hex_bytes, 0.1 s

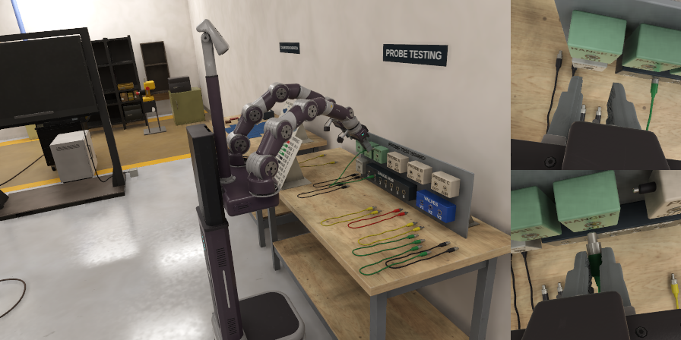R 496 613 1774, 52 84 16, 30 0 -95, 13. L 446 589 1933, 52 84 15, 29 0 -96, 28. Base. Camera 867, -4 35 93, 99 10 0

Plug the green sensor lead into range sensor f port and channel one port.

7C27F989B800800800FF5800800800800800800B36800800800
